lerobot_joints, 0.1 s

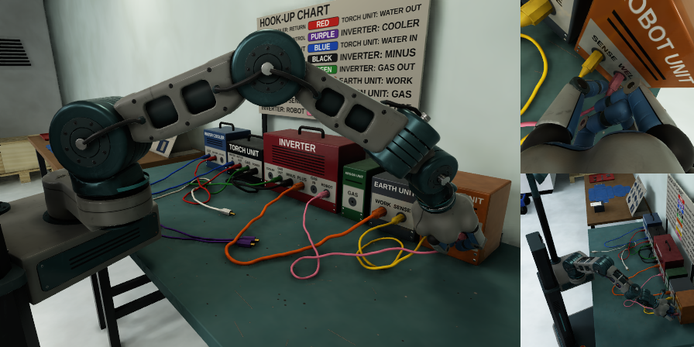R joints 104 -43 62 67 -28 16 63, 445 -624 55, 63 -21 -75, -31 -95 0, 5, tips 0 -10 158, -13 0 128, 0 13 156, 23 0 97. Torso joints 598. Base. Camera -283 -629 391, 81 52 -28, 54 -84 -2
{"j1.pos": 104.4, "j2.pos": -42.9, "j3.pos": 62.5, "j4.pos": 66.9, "j5.pos": -28.2, "j6.pos": 16.0, "j7.pos": 63.2, "grip.pos": 3, "thumb_x.pos": 0.0, "thumb_y.pos": -10.4, "thumb_z.pos": 157.9, "index_x.pos": -12.6, "index_y.pos": 0.0, "index_z.pos": 127.9, "middle_x.pos": 0.0, "middle_y.pos": 13.2, "middle_z.pos": 155.6, "ring_x.pos": 23.5, "ring_y.pos": 0.0, "ring_z.pos": 96.8, "t1.pos": 597.5, "forward.pos": 0.0, "left.pos": 0.0, "turn_left.pos": 0.0}

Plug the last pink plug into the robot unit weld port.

{"j1.pos": 105.1, "j2.pos": -44.1, "j3.pos": 63.4, "j4.pos": 65.4, "j5.pos": -28.5, "j6.pos": 15.6, "j7.pos": 63.2, "grip.pos": 0, "thumb_x.pos": 0.0, "thumb_y.pos": 5.1, "thumb_z.pos": 148.8, "index_x.pos": -12.0, "index_y.pos": 0.0, "index_z.pos": 128.9, "middle_x.pos": 0.0, "middle_y.pos": 6.1, "middle_z.pos": 153.5, "ring_x.pos": 24.0, "ring_y.pos": 0.0, "ring_z.pos": 98.7, "t1.pos": 597.5, "forward.pos": 0.1, "left.pos": 0.0, "turn_left.pos": 0.0}
